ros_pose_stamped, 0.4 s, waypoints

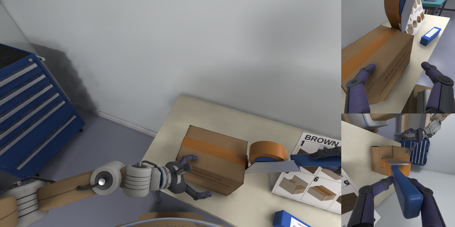R 267 -423 318, 27 81 -52, 20 49 85, 15, tips 0 -16 145, 0 16 148. L 264 -105 198, 23 -80 -56, -97 -25 -4, 106, tips 0 62 146, 0 -61 147. Base. Head 0 50. Camera 89 -3 736, 64 0 -77, 0 -100 0
right_pose: {position: {x: 0.2674, y: -0.4233, z: 0.3176}, orientation: {x: 0.156, y: 0.859, z: 0.482, w: 0.072}}
right_gripper: {position: 0.0154}
right_thumb: {thumb_x: 0.0000, thumb_y: -0.0161, thumb_z: 0.1446}
right_index: {index_x: 0.0000, index_y: 0.0159, index_z: 0.1477}
left_pose: {position: {x: 0.2639, y: -0.1054, z: 0.1979}, orientation: {x: 0.691, y: -0.549, z: 0.382, w: 0.273}}
left_gripper: {position: 0.1062}
left_thumb: {thumb_x: 0.0000, thumb_y: 0.0617, thumb_z: 0.1460}
left_index: {index_x: 0.0000, index_y: -0.0611, index_z: 0.1469}
base: {forward: 0.0000, left: 0.0000, turn_left: 0.000}
head: {pan: -0.001, tilt: 0.871}

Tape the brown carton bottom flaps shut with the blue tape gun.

right_pose: {position: {x: 0.2736, y: -0.4060, z: 0.3363}, orientation: {x: 0.158, y: 0.879, z: 0.446, w: 0.065}}
right_gripper: {position: 0.0004}
right_thumb: {thumb_x: 0.0000, thumb_y: 0.0069, thumb_z: 0.1346}
right_index: {index_x: 0.0000, index_y: -0.0181, index_z: 0.1277}
left_pose: {position: {x: 0.2624, y: -0.1051, z: 0.1888}, orientation: {x: 0.700, y: -0.545, z: 0.365, w: 0.283}}
left_gripper: {position: 0.0915}
left_thumb: {thumb_x: 0.0000, thumb_y: 0.0622, thumb_z: 0.1456}
left_index: {index_x: 0.0000, index_y: -0.0513, index_z: 0.1491}
